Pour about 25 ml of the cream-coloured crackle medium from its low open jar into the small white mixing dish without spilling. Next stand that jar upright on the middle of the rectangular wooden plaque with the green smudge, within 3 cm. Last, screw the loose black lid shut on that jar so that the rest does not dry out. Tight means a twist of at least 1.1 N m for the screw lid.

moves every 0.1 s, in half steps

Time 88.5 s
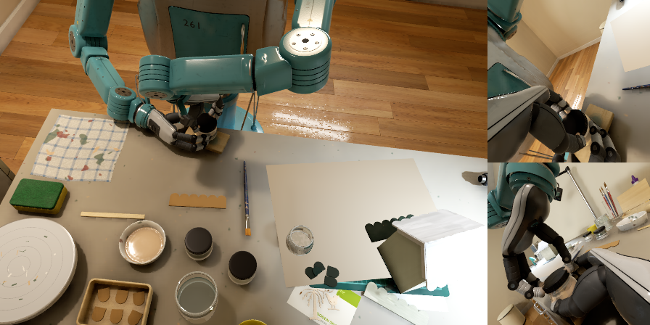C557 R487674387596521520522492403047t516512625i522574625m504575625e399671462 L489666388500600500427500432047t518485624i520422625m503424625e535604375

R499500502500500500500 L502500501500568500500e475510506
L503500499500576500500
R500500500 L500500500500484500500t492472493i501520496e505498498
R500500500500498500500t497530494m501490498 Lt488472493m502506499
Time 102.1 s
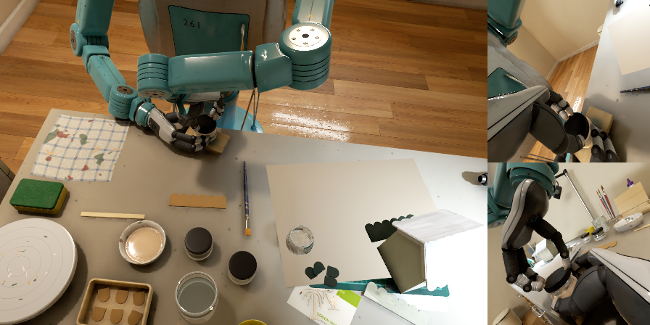C557 R487674386596521517519492402047t515515624i521576625m504577625e399671463 L489664386501600501427502431046t515484624i521423625m504423625e536602375

hold
hold
hold
hold
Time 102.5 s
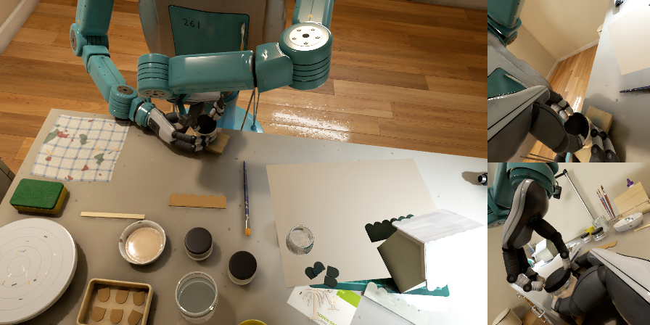C557 R487674386596521517519492402047t515515624i521576625m504577625e399671463 L489664386501600501427501431046t515483624i521423625m504422625e536602375

L500514500t500499500i500499500
L500516500500500500500t500496500
L500518500i500503500m500502500
L500520500t500494500i500505500
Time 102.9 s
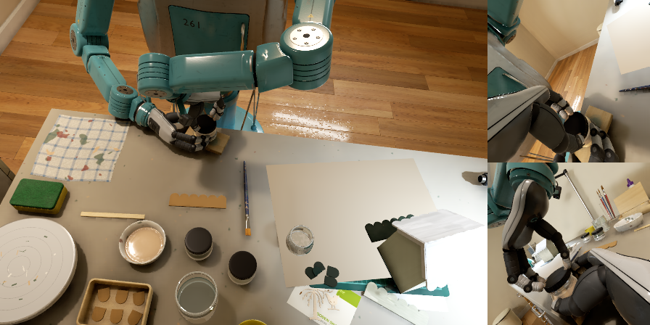C557 R487674386596521517519492402047t515515624i521576625m504577625e399671463 L489664386500600500427500431046t515483624i521421625m504422625e536602374

L500522500
L502526501
L502528501
L502528501
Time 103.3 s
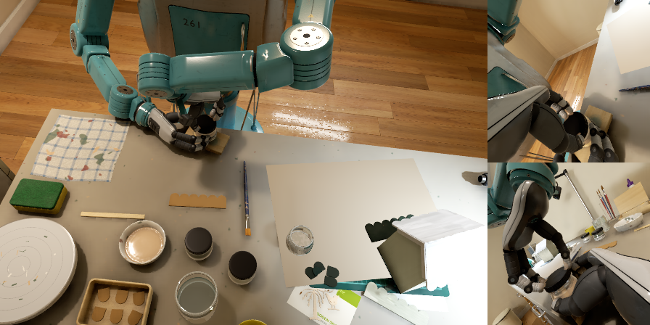C557 R487674386596521517519492402047t515515624i521576625m504577625e399671463 L489665386500600500427500431047t515483624i522422625m504421625e536602374

L500528500
Lt501490499
hold
Lt500488498i499506499m500504499
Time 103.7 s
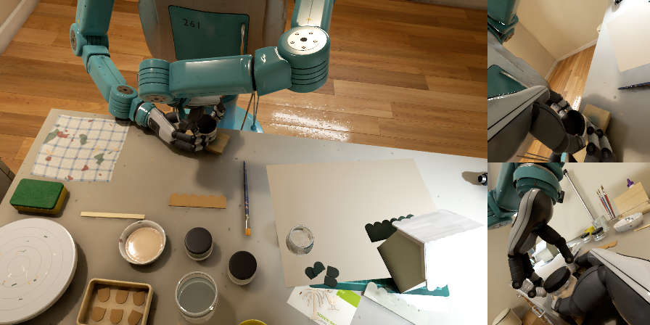C557 R487674386596521517519492402047t515515624i521576625m504577625e399671463 L489667386501600501427501431049t515485625i522422625m504421625e536604375

hold
Rt501529493m500489498 Lt500486498i499508499m500505499
hold
Lt500484498i500509499m500506499
